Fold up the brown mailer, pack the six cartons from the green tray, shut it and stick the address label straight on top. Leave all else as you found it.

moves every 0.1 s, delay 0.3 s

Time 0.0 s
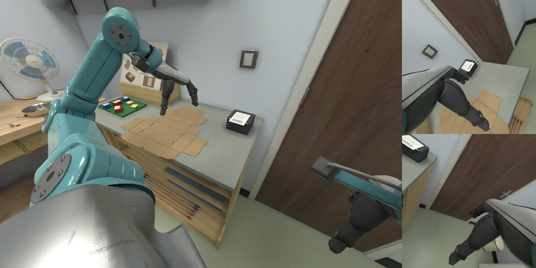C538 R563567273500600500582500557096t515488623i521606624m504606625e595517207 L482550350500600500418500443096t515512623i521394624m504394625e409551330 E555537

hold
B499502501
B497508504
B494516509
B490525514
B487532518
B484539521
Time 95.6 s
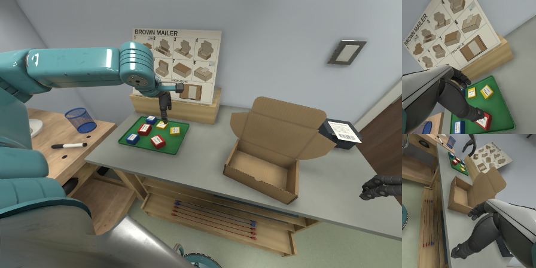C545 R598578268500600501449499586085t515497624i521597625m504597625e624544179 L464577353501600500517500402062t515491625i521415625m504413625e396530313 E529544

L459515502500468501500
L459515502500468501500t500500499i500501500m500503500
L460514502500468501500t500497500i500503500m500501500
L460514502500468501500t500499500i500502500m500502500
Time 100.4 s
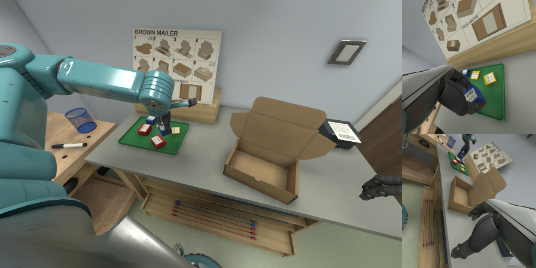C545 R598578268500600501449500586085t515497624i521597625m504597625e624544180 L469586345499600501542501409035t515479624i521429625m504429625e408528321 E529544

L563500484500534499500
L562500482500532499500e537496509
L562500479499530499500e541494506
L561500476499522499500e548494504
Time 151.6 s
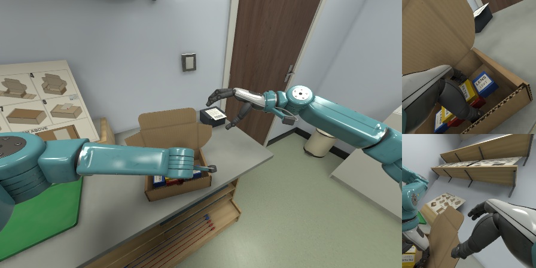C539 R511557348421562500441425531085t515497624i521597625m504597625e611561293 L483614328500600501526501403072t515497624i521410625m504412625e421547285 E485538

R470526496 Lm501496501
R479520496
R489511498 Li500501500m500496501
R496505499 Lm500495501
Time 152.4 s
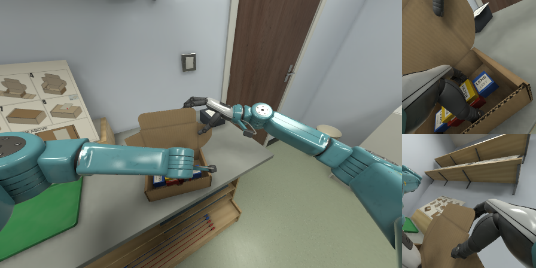C539 R493566350418557500446422531085t515497624i521597625m504597625e599571300 L483614328500600501526501403071t515497624i521410625m504411625e421547285 E485538

hold
R500500502
Lm500494502
R500500502
Lm500493502
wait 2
R497500499509492497500
R494500496518485495500 Lm500492501
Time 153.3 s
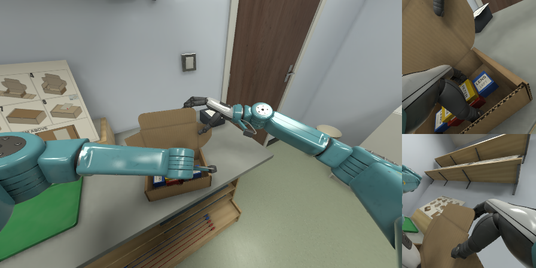C539 R493566350418557500446422531085t515497624i521597625m504597625e599571300 L483614328500600501526501403071t515497624i521410625m504411625e421547285 E485538

R495500492524483497500
R499501489526485499500
R500502488527487498500
R498504488528490494500t496501500e498495504 Lt500500501m500492501
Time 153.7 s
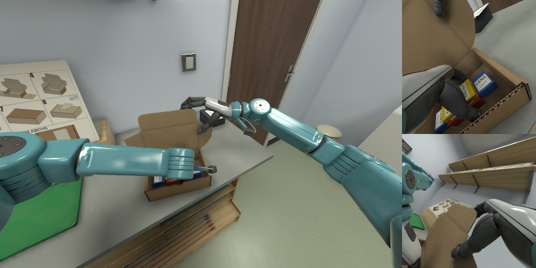C539 R491566348421561500439421504086t516496624i521597625m504597625e594573303 L484614328500600501526501403071t515496624i521410625m504411625e421547285 E485538

R495506489527492489500t493501500e501486506
R493509491526494484500t489502500e501480508
R491510493524497480500t487502500i503499501e499474510 L499510499
R491511496520500478500t485501500i503498501 Lt501502500m500496500
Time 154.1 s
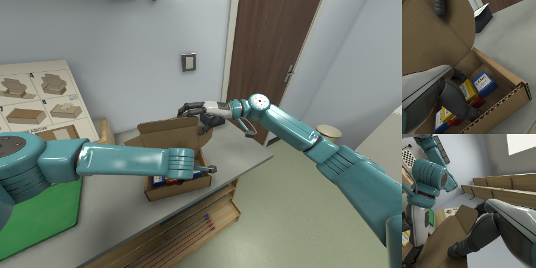C539 R491567343423564509437429470086t523496624i520597625m504597625e593573303 L483614328500600501526501403071t515496625i521410625m504410626e421547285 E485538

R493508499513501484500t483500499 Lt500497500i500504501m500502500
R496506501t483499499i504497501 Lt501491500i500508501m500505500
R498504502503499497500t483499498 Lt501487500i500510500m500507500
Ri505498501 Lt501488500i500507500
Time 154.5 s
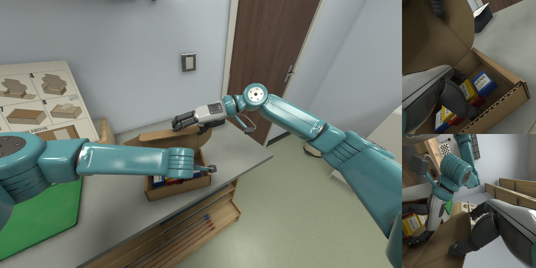C539 R489570341443577528422460452084t521498625i518597625m504597625e593562307 L483614328500600501526501403070t515495625i521411626m504407625e421547285 E485538

Rt487499498i505497501 Li500505500
Rt490499498i505496501 Lt500492500i499500500m500502500
Lt500495500i500498500m500501500
Rt493499499 Lt500497500i500497500m501500500
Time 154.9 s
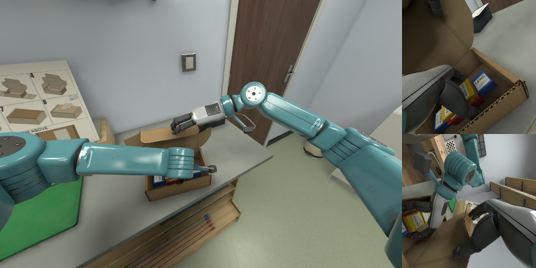C539 R489571341444577530422462451085t512498624i520598625m504597625e593562308 L484614328500600501526500403064t515493625i521417626m504412625e421547285 E485538

Lt500498500
R501500502500499495500t495498499 Lt500499500i500496500m500499500
R506495501497497485500t496498499 Lt500501500i500495500m500499500
R512491502497495477500t497498499i501496500
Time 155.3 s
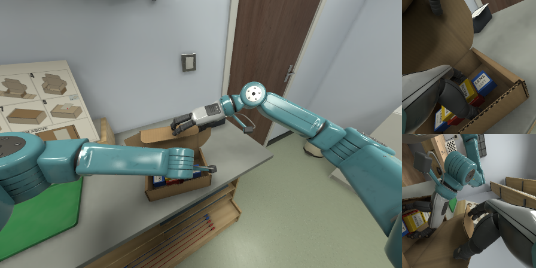C539 R489571341444577530422462451085t511498624i522597626m504597625e593562308 L484614328500600501526501403064t515493625i521416626m504412625e421547285 E485538

R517490507505490478500t499498500
R518493511512485486500t501499500i499496500 Lt500501500
R514498514512478497500t504500501 Lm500499500
R509503515506475505500t506501501 L498504500t500502500i500494500
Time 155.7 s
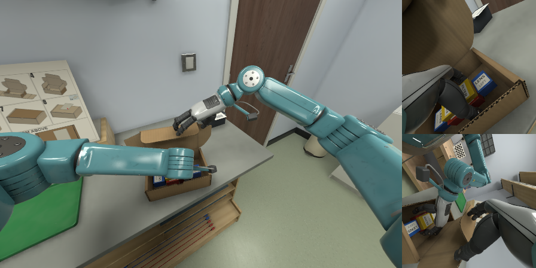C539 R493568341461588525418478447086t509496623i523597625m504597625e589555311 L484614328500600501526501403065t515494625i521416626m504412625e421547285 E485538

R506508515496475512500i499497501 L498486502
R504510512490480514500t503501500 L498466502504501502500m500499500
R502507507493489509500 L500452496516503504500t500502499e497470498
L495455485522507505500t500505499i500495499m500495500e491470495
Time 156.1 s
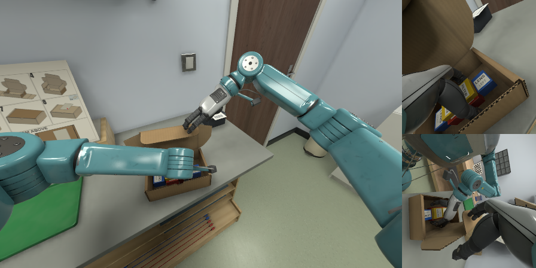C539 R498567346450585519442484420086t514496624i522597625m504597625e581554314 L483612328500600500526500403068t515495625i521412626m504411625e421546285 E485538

L480470473515517503500t500505500e464476484
Re502497500 L465484466504527501500i500497500m500497500e435482468
L456489465498532500500t500504500i500496500m500496500e421484450
L454487468495533501500t500503500m500497500e422486436
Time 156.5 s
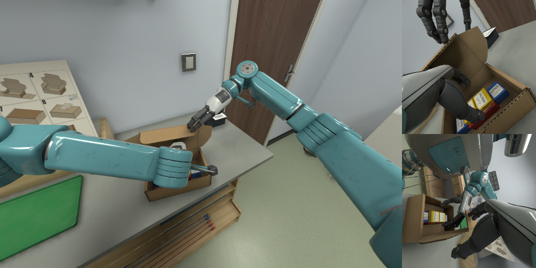C539 R498568347442581508452474416085t515497624i521597625m504597625e577556315 L481596325496597522517522404075t515498624i521408625m504408625e418537284 E485538

L451484475494534502500i500498500e431484425
L453482483494533501500e449477424
Ri501496500 L463480491497528499500e471476440
L473478497499522498500e485482458
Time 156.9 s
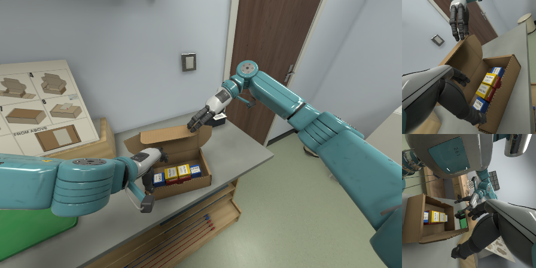C539 R499568347442581508452475416085t515497624i521597625m504597625e578555315 L464590311504598520473520406084t515503624i521403625m504404625e390530265 E485538

R500502501 L477479500500519499500e490492470
L477478501500519499500e489507477
Ri501496501 L477476501500521499500e489520485
L477474500501523499500e490525490
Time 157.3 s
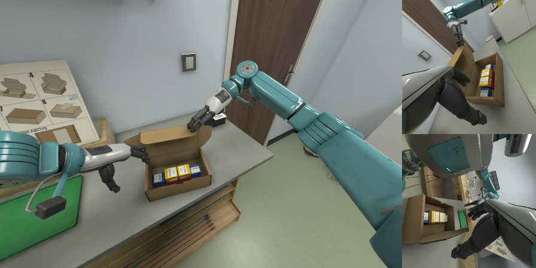C539 R499568347442581508452474416085t515497624i521597625m504597625e578555315 L449582307510599513440517422085t515503624i521403625m504403625e375522240 E485538

L481471505501525498500e496519503
L493465516502529495500e507507525
Ri501497501 L505463527505532493500
R500502501500500500500 L510471534511530492500
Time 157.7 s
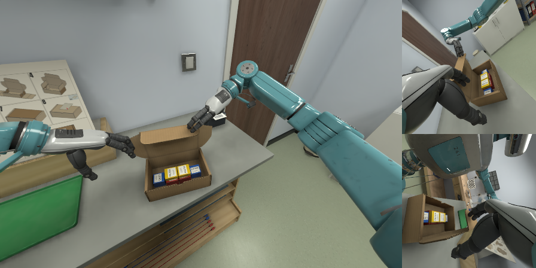C539 R499568347442581508452475416085t515497624i521597625m504597625e578555314 L440571308515598511419519444085t515503624i521403625m504403625e370528233 E485538

L509485536517526491500
L507500537524521490500e514529531
R499502502497504500500 L509513535525516490500e513540527
R499503504488514501500 L512527529520510492500e512541521
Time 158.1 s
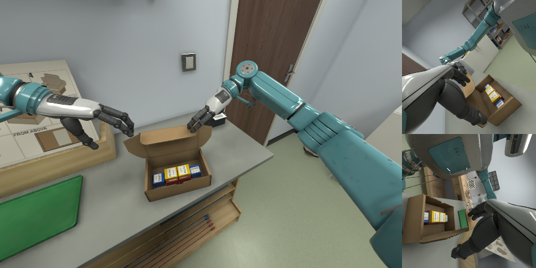C539 R499568347442581508452474416085t515497624i521597625m504597625e578555314 L442558321532594515406534490085t515503624i521403625m504403625e377533250 E485538

R499505505482520501500 L513533520512506495500e510531513
R498507504484517501500 L509529510506503498500e506519507
R498508502490511501500 L505520503e502511501
R498507501495506501500 L501510500e499503498
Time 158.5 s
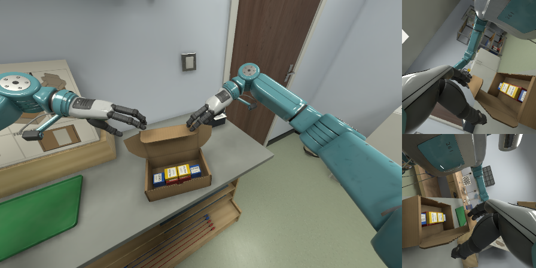C539 R499569348442581506443465425085t515497624i522596626m504597625e579556314 L447564333546583532411544515085t515503624i521403625m504403625e381545258 E485538

Ri499498500 Le499500499
Ri499499500
Ri498499500
R498502501500502500500 L500502500500499499500t501500500
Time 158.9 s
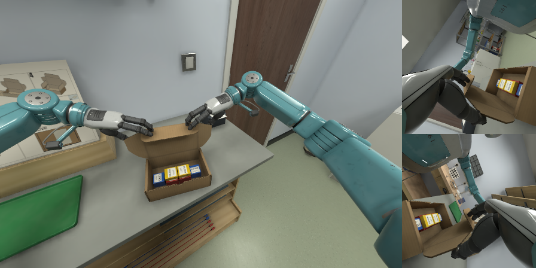C539 R498571348442581503435456438085t515497624i523596626m504597625e583560312 L448571334548581534412544519085t514503624i521403625m504403625e383550260 E485538

R500504497496511502500 L501504496498490495500
R501508491491523506500 L503507491495478490500i501501500
R499508485490532506500 L509507488495469490500
R494506481492535505500t502501501e547498471 L515505488496466492500t502499500e479485464
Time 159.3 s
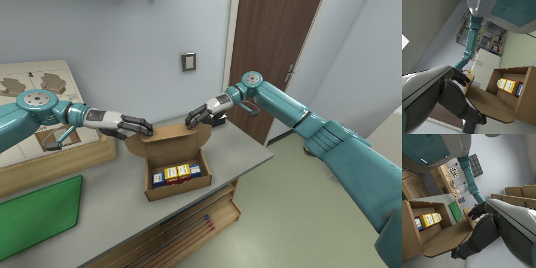C539 R498571348441581504434455440085t515496624i521596625m504597625e583560312 L449571334548581534412545517085t514503624i521403625m504403625e382550259 E485538

R489505481492530508500 L519505490497471489500t503498501i499502501
R486507483491521513500t503502501 L521506492499479484500i499502501
R487510485494509514500 L519509493503491485500
R491511486499500513500t504504501i500499501 L514511492506500488500t504496501
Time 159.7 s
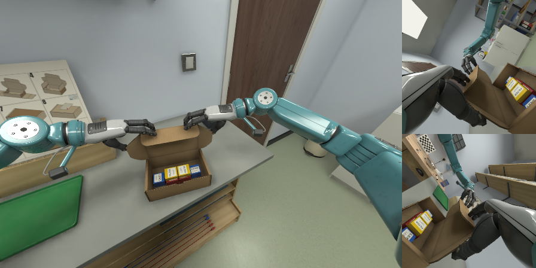C539 R497573343441578521420445478087t514495624i521596625m504597625e600563303 L452573330540578549420556477087t514505624i522403625m504403625e374550246 E485538

R495513486503494511500t502503501i501497501 L509512490508507493500t503496501i500502500
R499513484507488507500t501507501i501494501m500498500 L506513487510512498500t503496501i500503500
R503514484510484503500t500507501 L506514485511516503500t502496501
R503516485511482501500t499506501 L505516485510518506500
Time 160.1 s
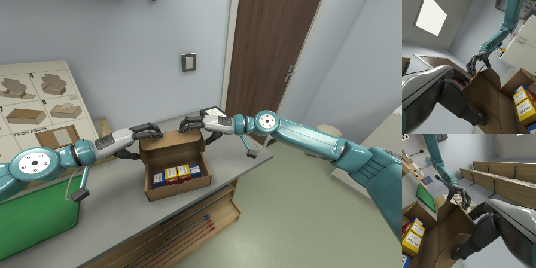C539 R493576336428565523431429487087t515495624i520597626m504597625e605571295 L459576326550565557434571476086t515504624i521403625m504403625e373562240 E485538

R503517486512481498500i501495501 L504517487509519508500
R503518487513481496500t497505501 L503518488509519510500t500496500e506507509
R503519489514481494500e490499510 L503518490509519513500t499496500i501502500
R502519489515481492500i500495500m500499500 L503518490508519515500t498496500i501502501
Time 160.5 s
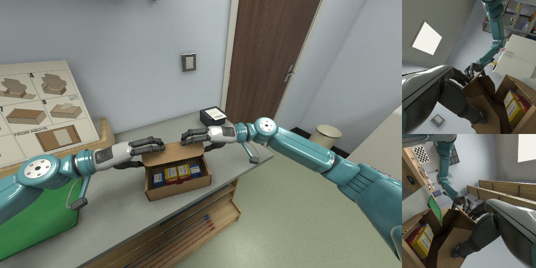C539 R495580330422561516438430464084t516497625i520596626m504596625e603579293 L461581320558561554428569499085t517504625i521403625m504403625e376573238 E485538

R502516491513485492500 L503515491507516513500
R501509495507491495500 L502508495504509507500t497496501
Rt497505500m501498500 Lt496496500
Ri501497501
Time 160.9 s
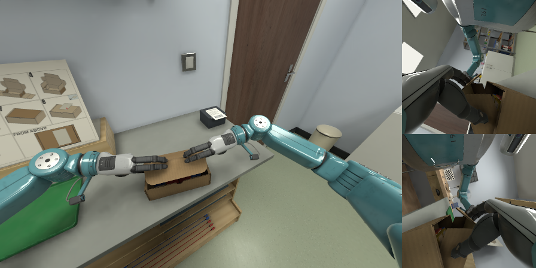C539 R496588325425565508446446435084t515497625i521595626m504595625e599579295 L462588315560566546420554527085t518504624i521404625m504403625e378574241 E485538

Rt496506500 Lt495495500
Rt497504500i501498500m501499500 Lt495495501
R502493500t498502500i500499500 L499493499i500500499
R505484501 L496484497501500501500t495495501
R507477511498503494500t499502500i501500500 L497477496502501506500
